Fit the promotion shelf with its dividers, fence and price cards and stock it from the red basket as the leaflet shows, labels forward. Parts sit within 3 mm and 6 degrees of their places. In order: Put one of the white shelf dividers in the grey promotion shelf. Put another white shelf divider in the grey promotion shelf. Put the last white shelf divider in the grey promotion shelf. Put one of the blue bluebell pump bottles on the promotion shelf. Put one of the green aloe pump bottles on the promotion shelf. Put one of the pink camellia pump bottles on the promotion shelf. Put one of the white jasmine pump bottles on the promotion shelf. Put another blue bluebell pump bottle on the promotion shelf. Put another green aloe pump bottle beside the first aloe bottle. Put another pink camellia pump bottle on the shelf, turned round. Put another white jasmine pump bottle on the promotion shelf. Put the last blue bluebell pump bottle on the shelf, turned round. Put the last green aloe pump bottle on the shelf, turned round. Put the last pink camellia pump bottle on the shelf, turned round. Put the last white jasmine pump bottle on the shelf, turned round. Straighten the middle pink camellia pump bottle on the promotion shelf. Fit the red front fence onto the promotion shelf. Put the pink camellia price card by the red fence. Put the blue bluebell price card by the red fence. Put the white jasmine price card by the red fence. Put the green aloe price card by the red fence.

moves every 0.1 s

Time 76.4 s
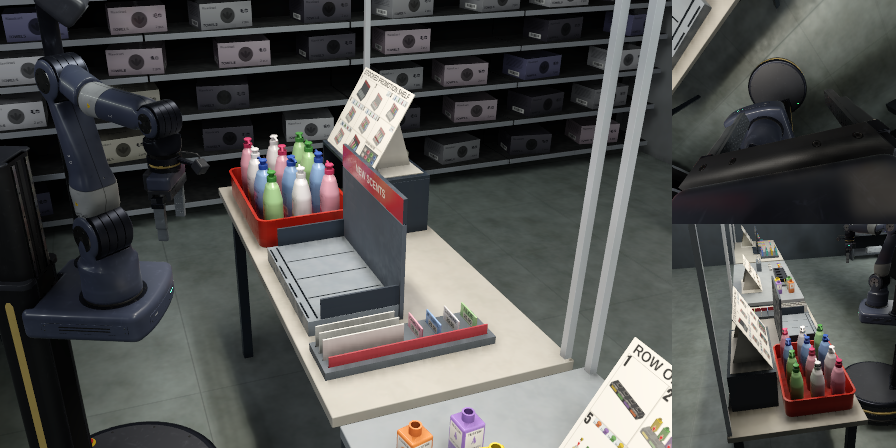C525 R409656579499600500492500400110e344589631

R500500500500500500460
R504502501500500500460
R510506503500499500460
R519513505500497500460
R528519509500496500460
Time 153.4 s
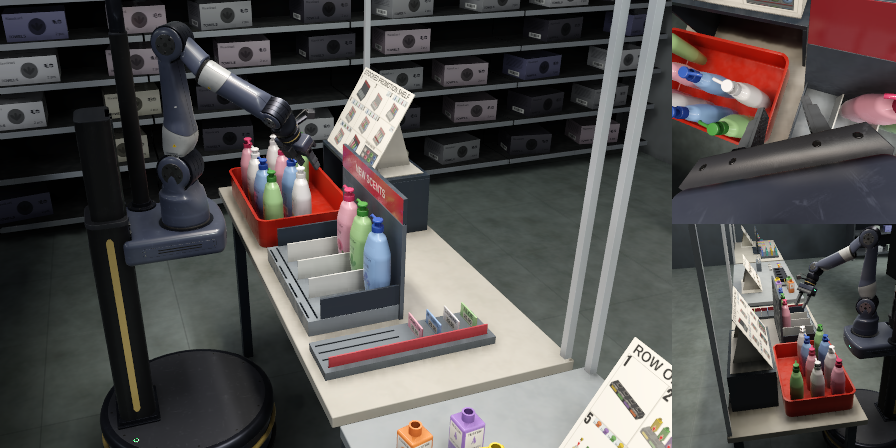C525 R473682741536582544578499437050e383588728

R475500544501502500500
R475500544501502500500
R477504540501502500500
R481508535501502500500
R487512523
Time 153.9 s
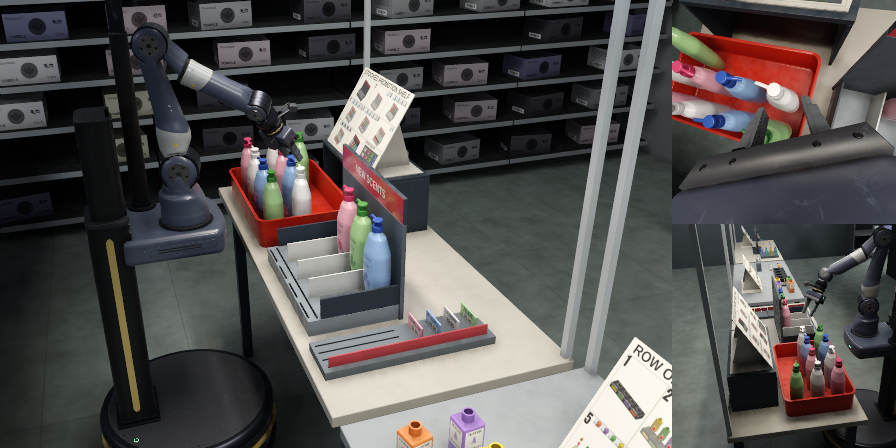C525 R460684763538582543575500434050e370588727

R494513511
R498508503
R500502500
hold
hold
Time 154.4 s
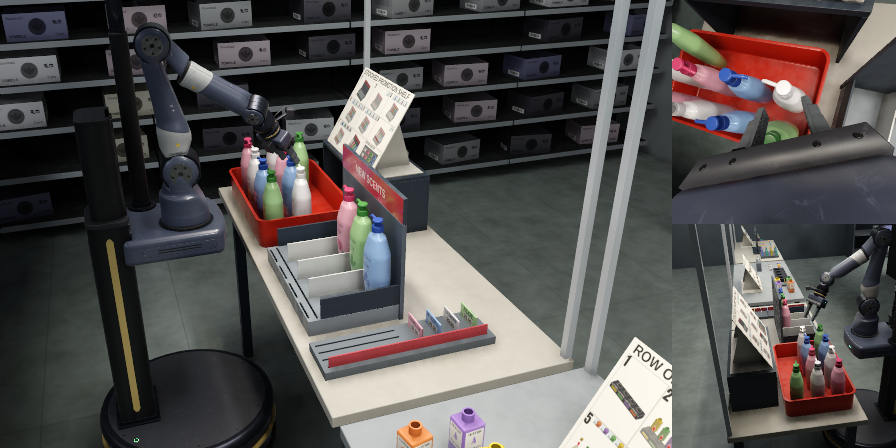C525 R459687766538582543575500434050e371588726

hold
hold
R501500499
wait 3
R503505502500501500500
R505511505
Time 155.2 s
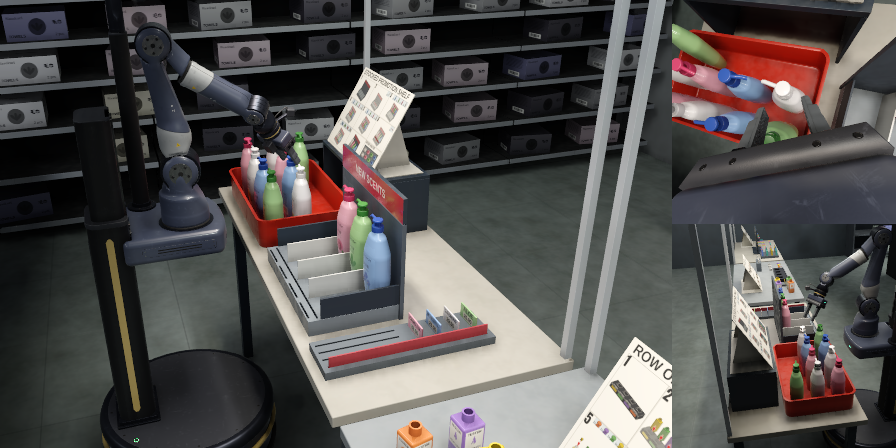C525 R459688767538582543575500433050e373588727

R508518508500501500500
R511522510500502500500
R512524511
R511523511
R509518508
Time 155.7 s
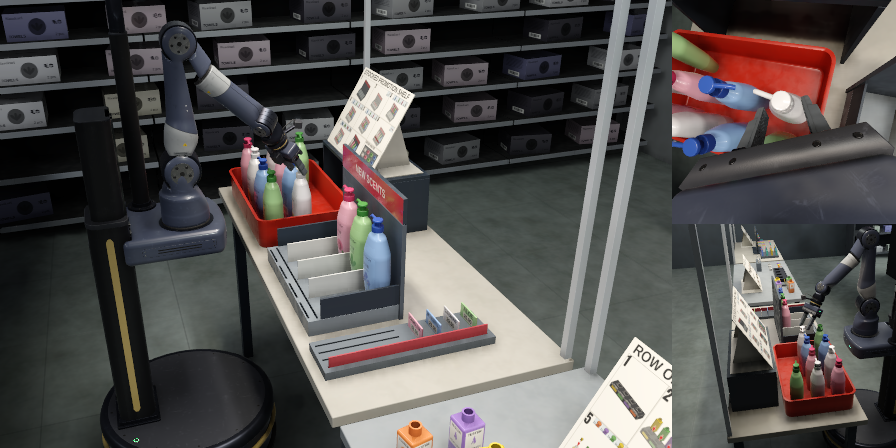C525 R465700772539582542573500432050e389588731

R506513506
hold
R500501500
hold
R500500500500500500466
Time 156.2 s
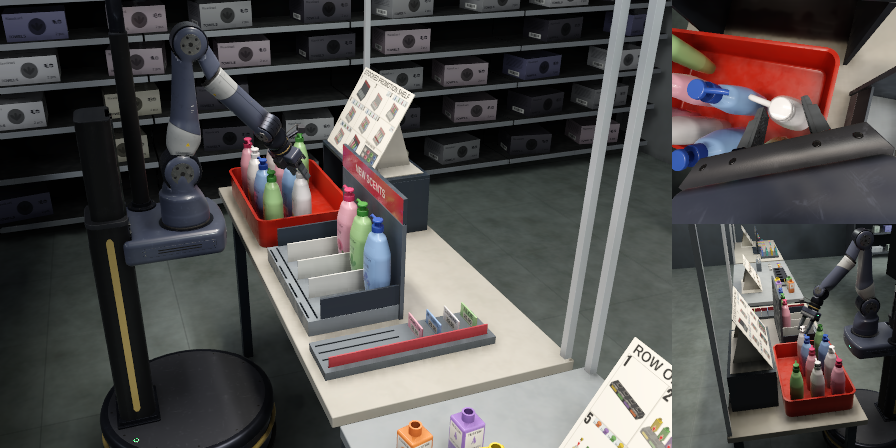C525 R466703774539582542573500432050e394589733

hold
hold
hold
hold
hold
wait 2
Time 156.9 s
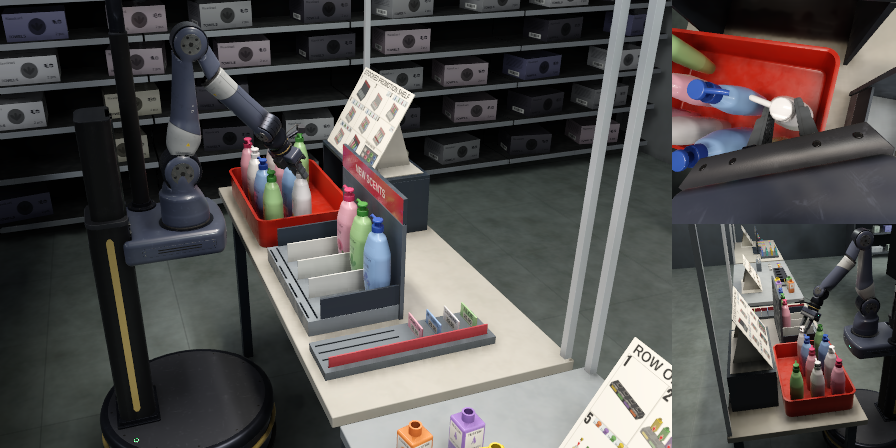C525 R466703774539582542573500432031e395589733

R500493499
R500485499
R501473500
R500461500
R499453499
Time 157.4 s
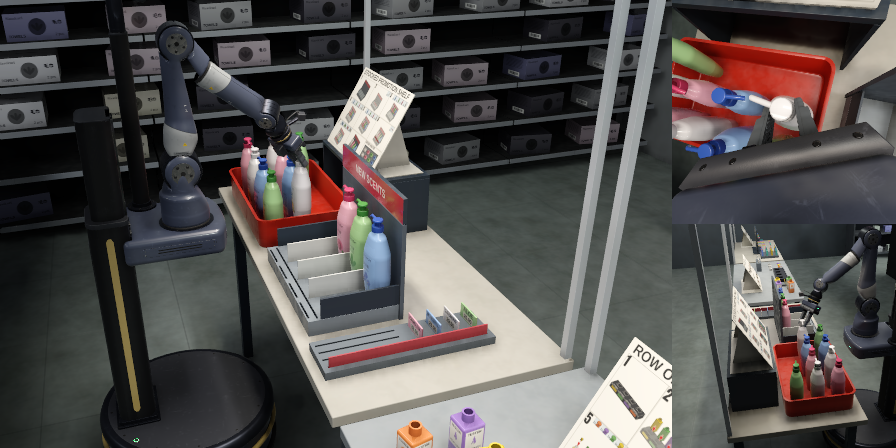C525 R466691774538582542573500432031e385588730

R500451499
R502457498
R504464495501499499500
R509476485501498499500
R516486474500497499500
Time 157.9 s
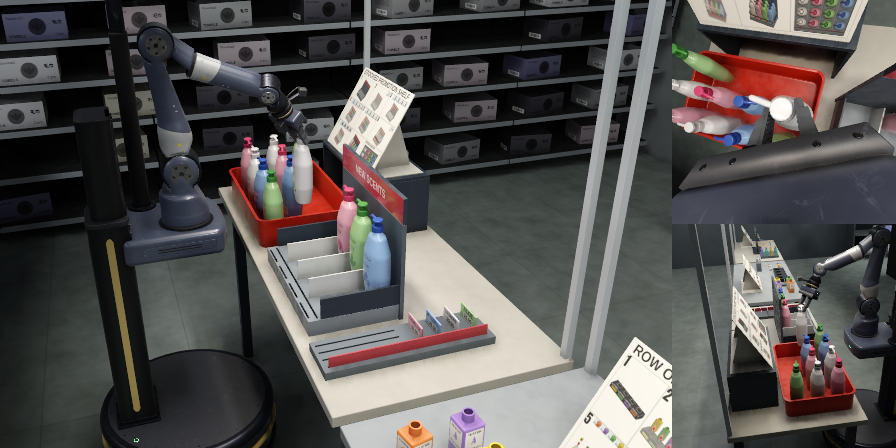C525 R468674771538582542574501433031e373588726

R522494463500496499500
R525498457500496499500
R527499454500496499500
R527500454500495499500
R527500453500495499500
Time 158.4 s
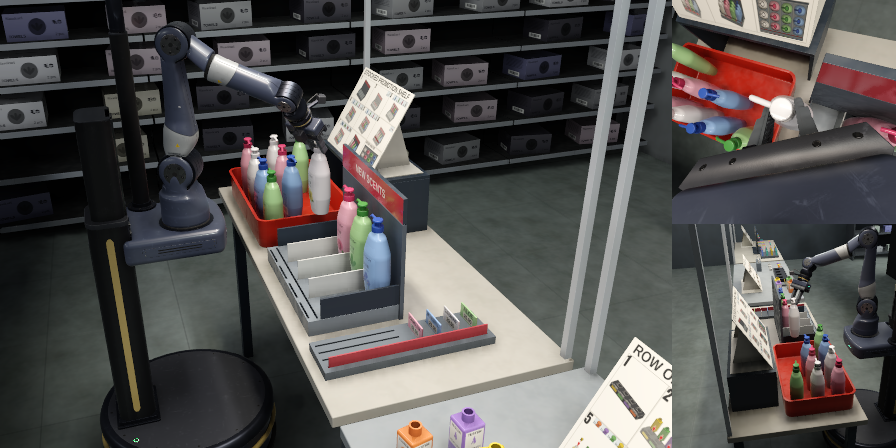C525 R483673746533582546580500441031e387588728

R526501455500496499500
R523505460500496499500
R519511468500497499500
R512519480
R506524490501499500500
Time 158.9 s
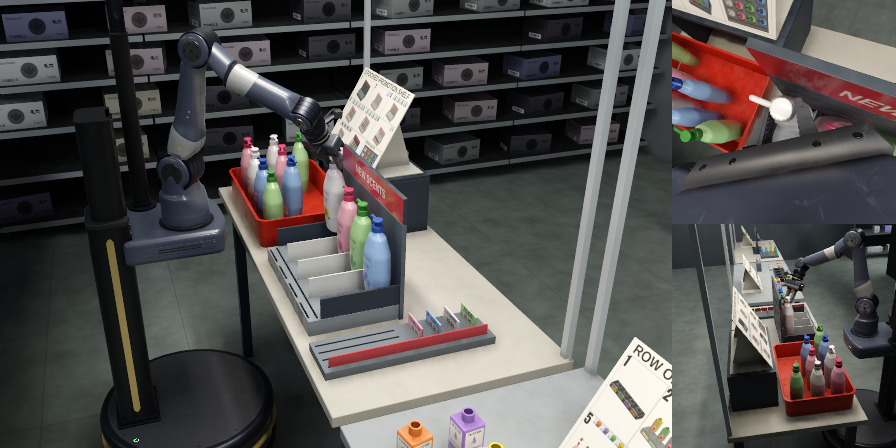C525 R494679730532582547583499445031e403591722

R501521497
R500514500
R499506501
R499500500
hold
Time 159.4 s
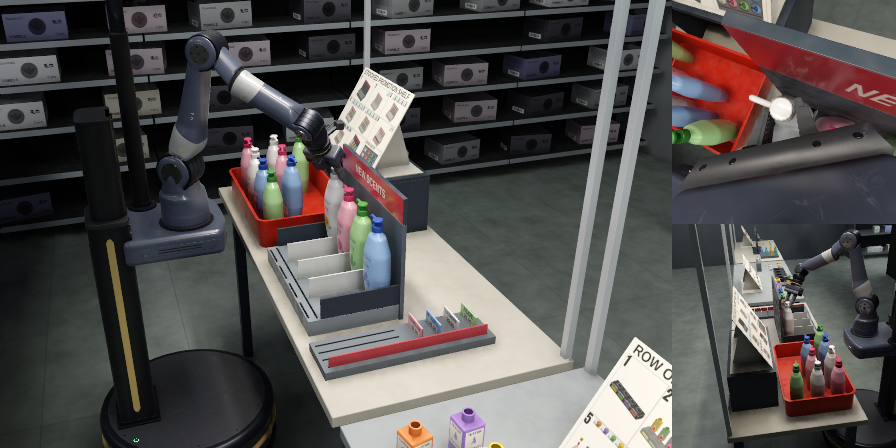C525 R495686729531582548584500446031e409593720

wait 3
R498497500
hold
R498497500
hold
hold
R500502499
R501507499499501500500
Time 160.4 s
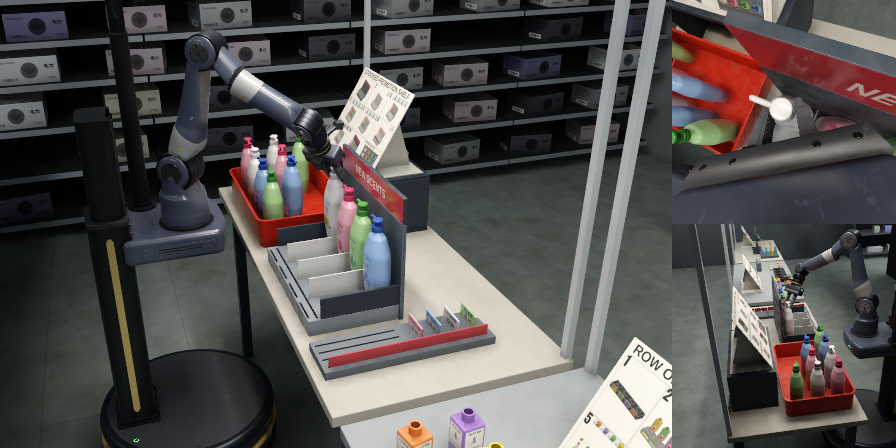C525 R495687730531582548584500446031e409593720

R502511499
R501511500
R499510500
R499509500500500500519
R499505499
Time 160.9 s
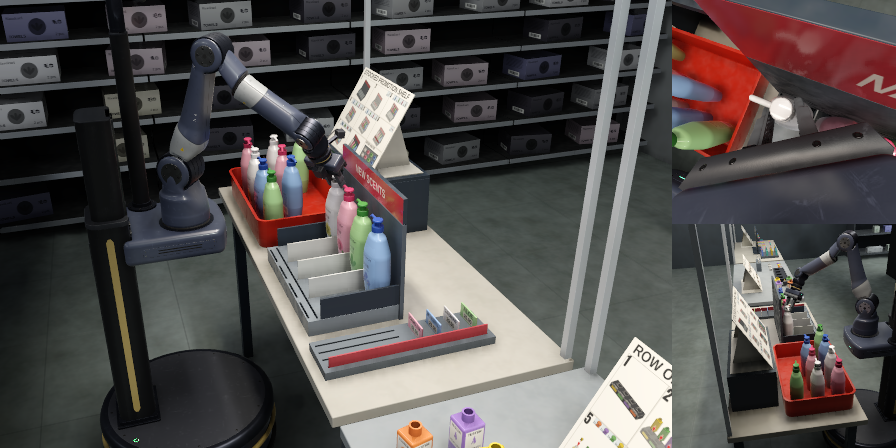C525 R496693730532582547583500445031e412594719

hold
R499501500
hold
hold
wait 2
R497494496
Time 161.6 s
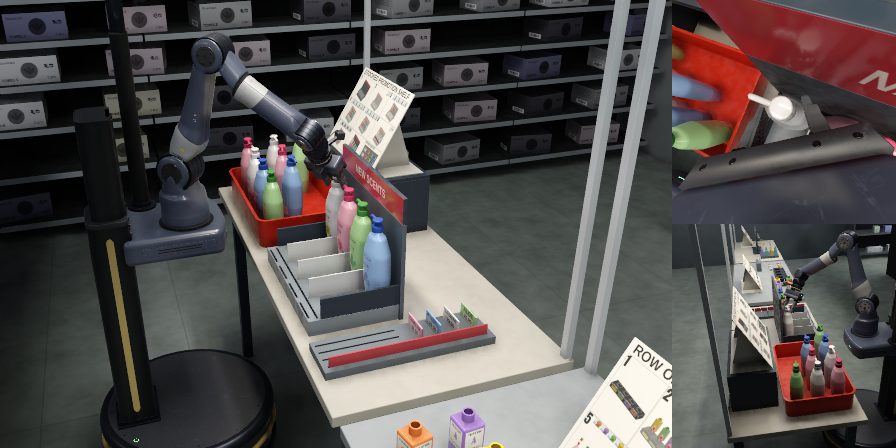C525 R495694730531582547583500445050e413594719

R495486492
R491477488
R488472486500499500500
R485478494499497501500
R483485505497494502500
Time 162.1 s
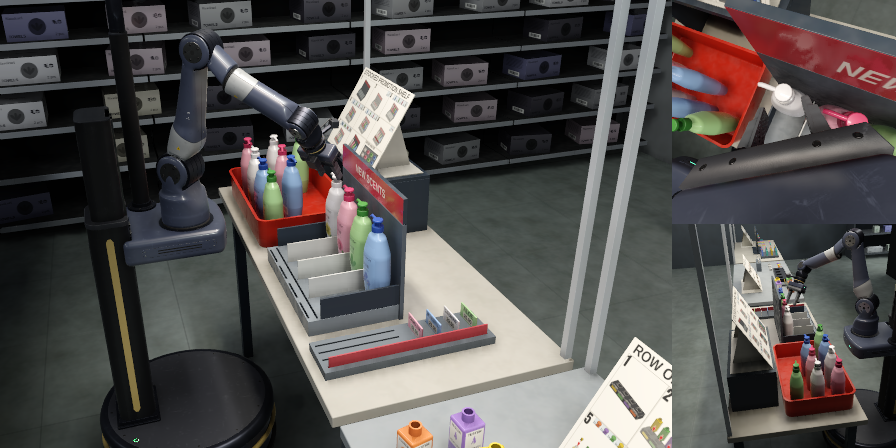C525 R490683724530583547584500446050e404591720

R478493521495490503500
R473498532493486504500
R470501538492484504500
R468501541492483504500
R466501542491482503500
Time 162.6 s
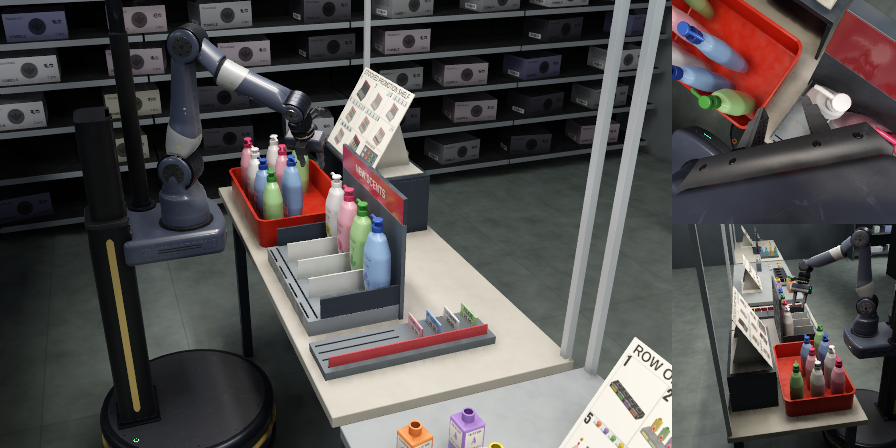C525 R475682741513590541595500470050e394589726

R467501540491482502500
R467500540491482502500
R468500541491482502500
R468501541491482501500
R469501540491482500500
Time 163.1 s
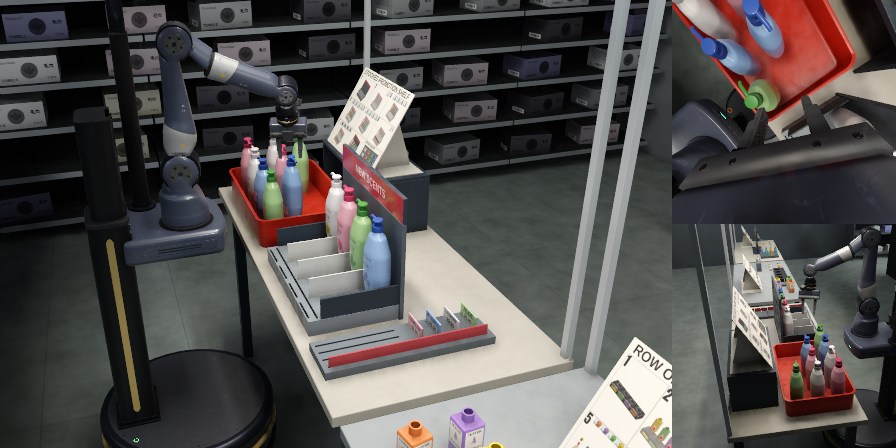C525 R457683763500597525600499503050e385588729

R468500541491482500500
R469500540491482499500
R469500540491482498500
R469501540491482498500
R474505535493485498500
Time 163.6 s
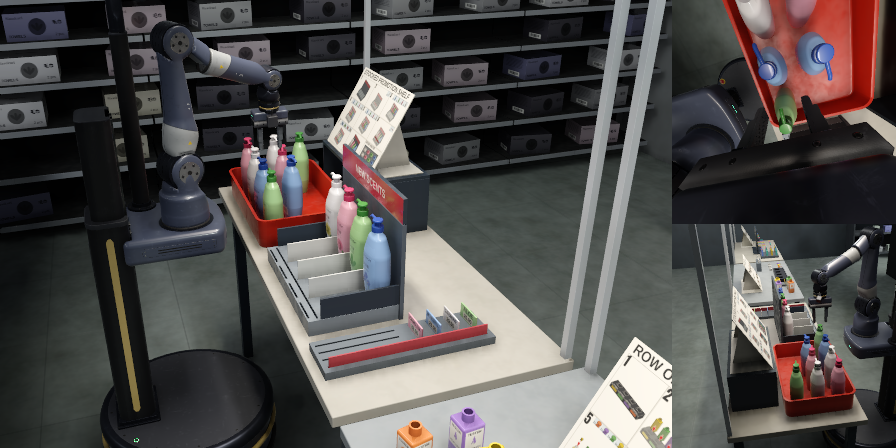C525 R440683785498600506593500537050e384588731

R478509530495487498500
R486512519497491499500
R494512508499496499500
R498508502500499500500
hold
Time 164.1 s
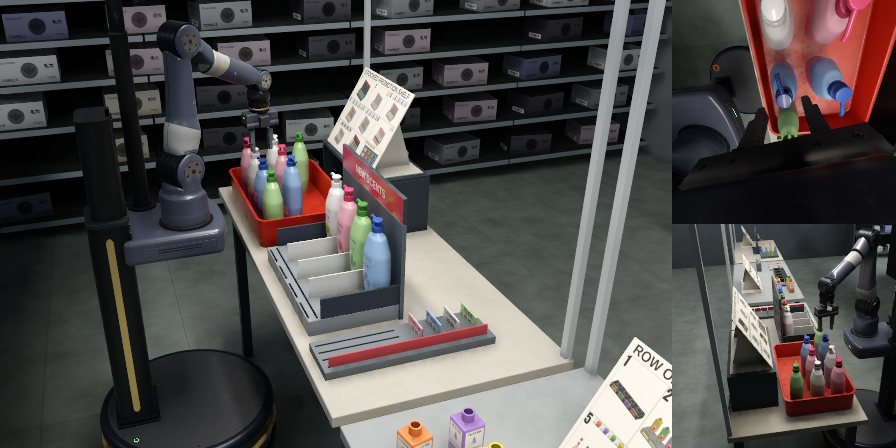C525 R433688794500600500587500550050e387588737

hold
hold
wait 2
R501500498
hold
hold
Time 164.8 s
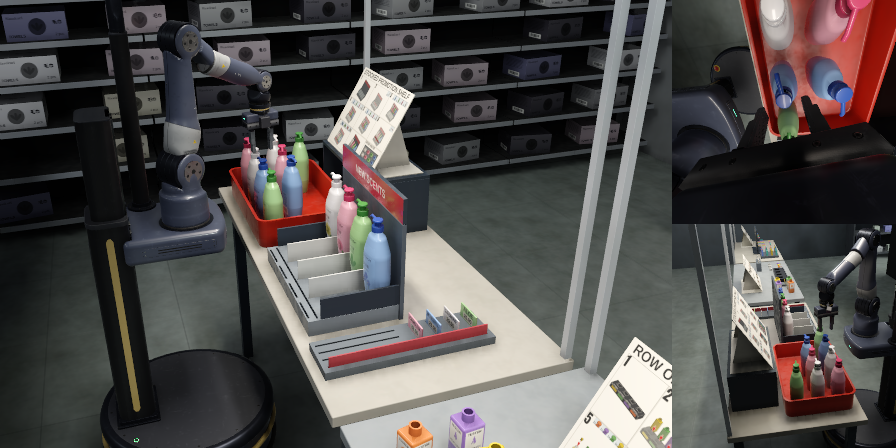C525 R433688794500600500587500549050e387588737

hold
R501508498500501500500
R501517497500502500500
R501526498
R500530498500501500500
R500527498
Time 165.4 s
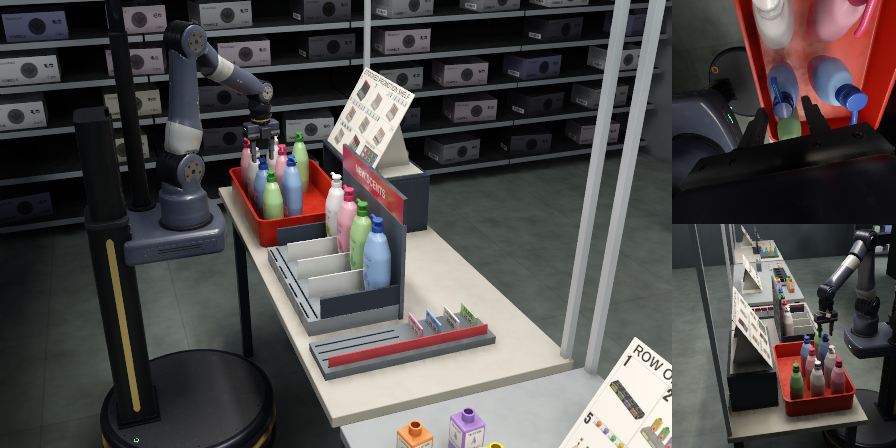C525 R433699793500600500588500548050e391589741

R500520498
R500511499
hold
hold
R500499499500500500466
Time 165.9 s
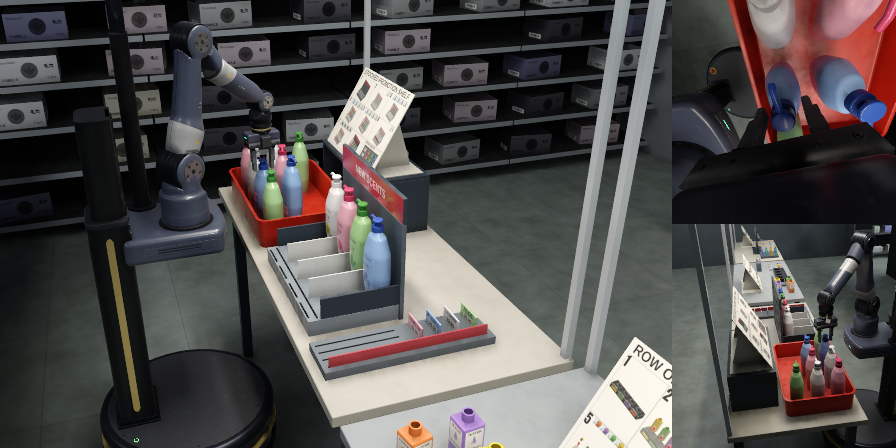C525 R433705793500600500588500547050e394590744

hold
hold
hold
hold
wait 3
R500493500
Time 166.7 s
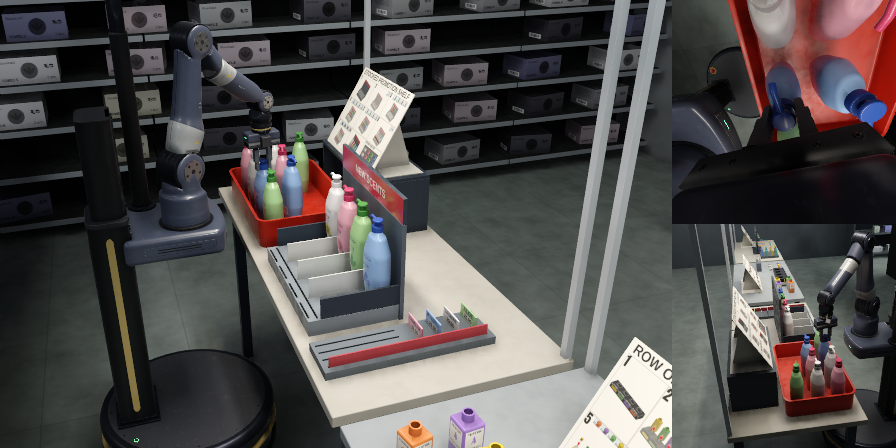C525 R433705793500600500588500547031e394590744

R500485500
R500472500
R500459499
R500450500
R501447500
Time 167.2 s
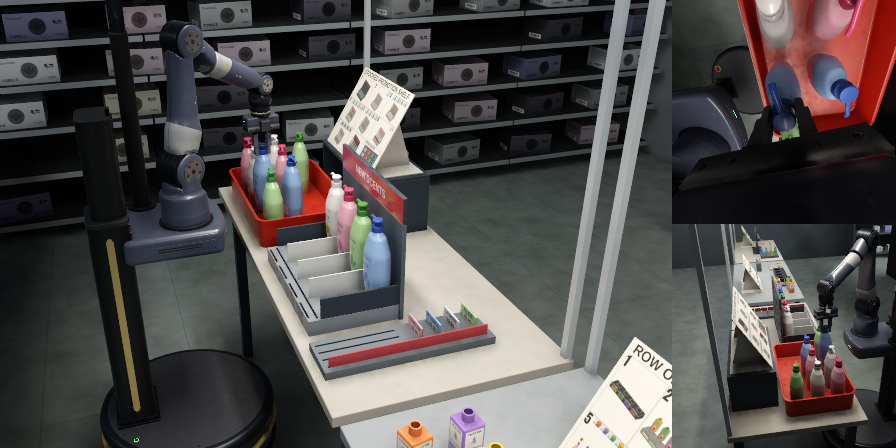C525 R433691793499600499588501547031e387588737

R501446499
R501445498
R501444498
R502444497
R504444495
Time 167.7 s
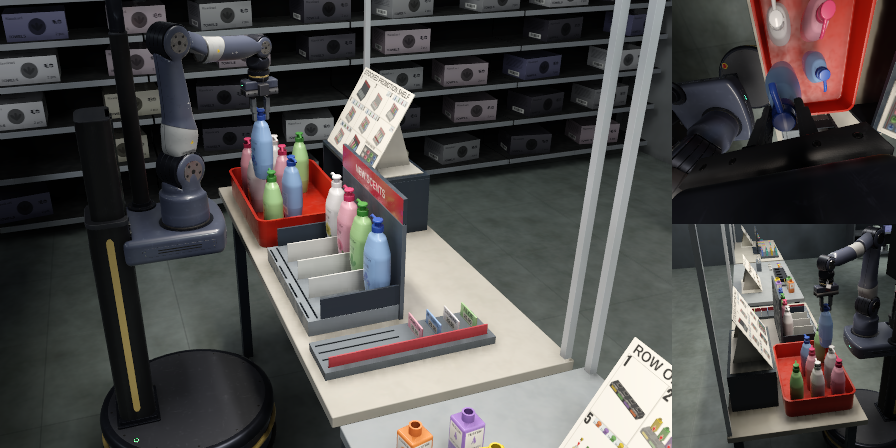C525 R434659792499600499588501547031e381588729

R505449491
R508460482
R513473472501501499500
R518485461
R522493453500501499500
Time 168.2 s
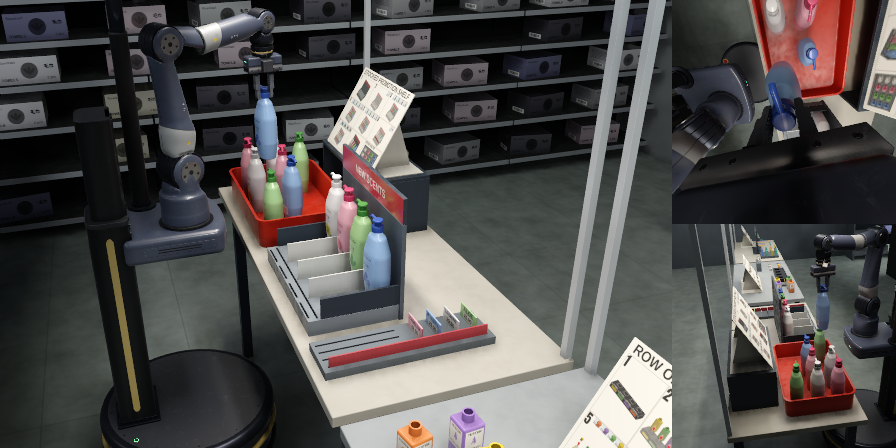C525 R440641780500600500589500546031e376588725

R523497448500502499500
R523498447
R523498449499502500500
R524498449499502500500
R524500449
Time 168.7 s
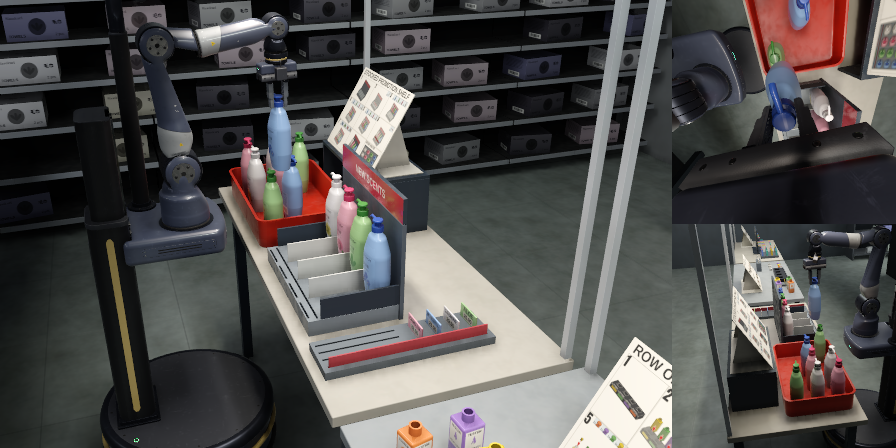C525 R453641753500600500590500543031e373588726

R523503448500502499500
R523507448
R523511449499502500500
R522513451
R522515451499501500500
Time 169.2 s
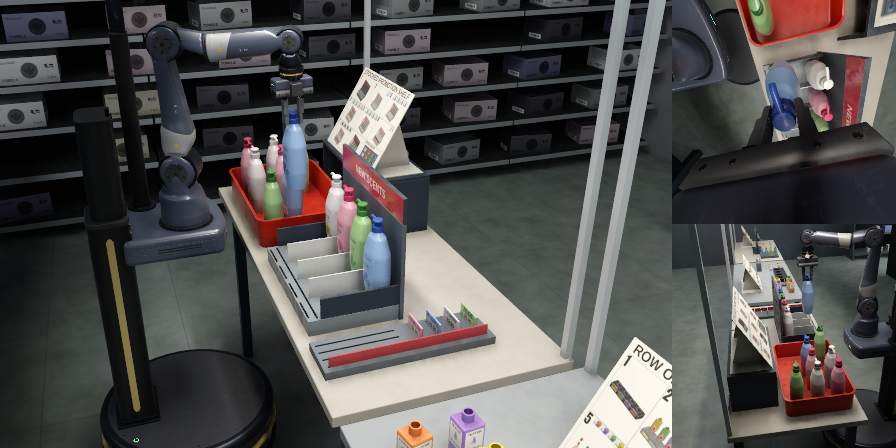C525 R465646726500600500591500541031e381588728

R522516451499502500500
R522516451
R523516450500502500500
R522515451
R522515451500501500500
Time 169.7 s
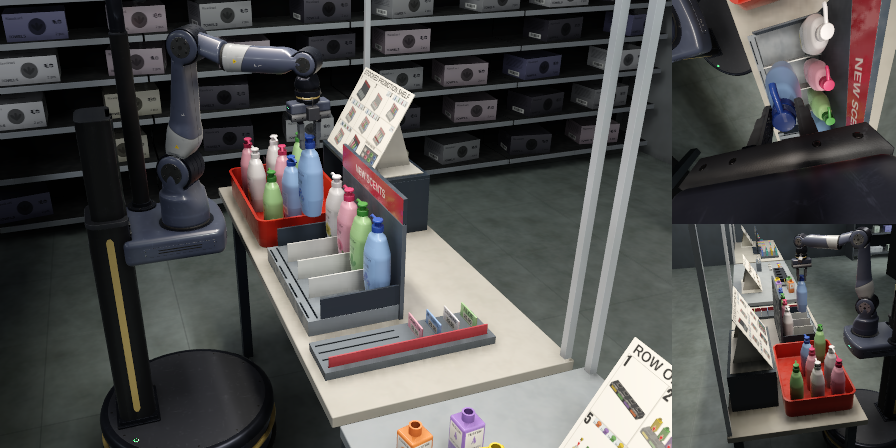C525 R478656699500600500592500538031e398589723

R522516451499502500500
R522516451
R522516451500501500500
R521515452500502500500
R521515453
